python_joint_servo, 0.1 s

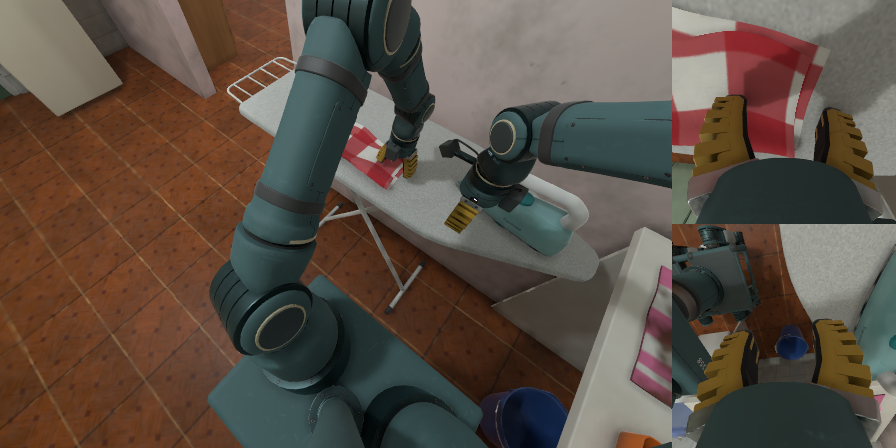R joints -26 30 9 114 -27 52 -36, 431 31 1047, 0 0 -100, 100 0 0, 51. L joints -7 42 -20 101 -13 37 4, 560 248 906, 0 2 -100, 1 -100 -2, 62. Torso joints 115. Camera 59 42 1494, 37 31 -88, 65 -76 0
right.servo_j([-0.456, 0.520, 0.153, 1.986, -0.473, 0.901, -0.633])
right.gripper.move(0.051)
left.servo_j([-0.127, 0.737, -0.346, 1.760, -0.231, 0.642, 0.069])
left.gripper.move(0.062)
torso.move(0.115)

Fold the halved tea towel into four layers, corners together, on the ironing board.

right.gripper.move(0.050)
left.servo_j([-0.109, 0.768, -0.342, 1.759, -0.234, 0.608, 0.058])
left.gripper.move(0.061)
